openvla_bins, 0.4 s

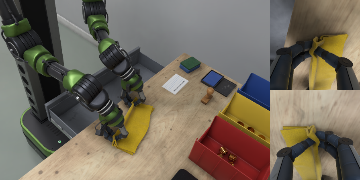R -73 177 909, 6 74 67, -92 -22 32, 0, tips 0 -7 141, 12 9 144, -12 8 144. L -4 57 1032, 7 74 67, 92 21 -32, 0, tips 0 6 141, 12 -11 144, -12 -10 144. Camera 1706, 10 -69 -72

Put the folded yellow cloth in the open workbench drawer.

129 114 114 128 128 128 0 128 128 128 128 128 128 128 128 128 130 114 113 130 127 129 0 128 128 128 128 128 128 128 128 128
